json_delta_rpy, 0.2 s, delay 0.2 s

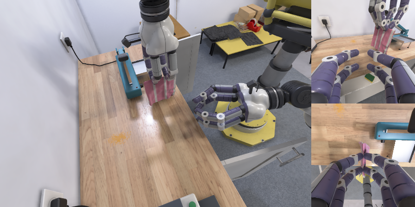R 859 -234 1027, 0 0 -100, -34 -94 0, 0, tips 29 -11 236, 29 14 235, -29 11 235, -29 -13 235. L 808 -48 927, 72 -64 -25, -67 -74 0, 28, tips 29 27 234, 29 -27 235, -29 -27 235, -29 27 234. Camera 1152 145 1469, -34 -51 -79, -76 64 -8

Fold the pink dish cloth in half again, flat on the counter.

{"right": {"position": {"x": -0.2, "y": 1.7, "z": -4.2}}, "left": {"position": {"x": 17.2, "y": -12.5, "z": 1.1}, "rotation": {"roll": 0.7, "pitch": 0.7, "yaw": -2.7}}}
